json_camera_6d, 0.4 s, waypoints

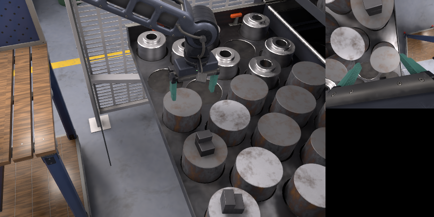R 90 -50 897, 0 66 75, -96 22 -19, 110. Camera 801, 0 -66 -75
{"arm": {"position": [0.090, -0.050, 0.897], "rotation": [0.292, 0.721, -0.629, -0.956, 0.219, -0.193], "gripper": 0.110}}

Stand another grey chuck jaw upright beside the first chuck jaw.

{"arm": {"position": [0.116, 0.063, 0.807], "rotation": [0.287, 0.721, -0.631, -0.958, 0.215, -0.190], "gripper": 0.110}}
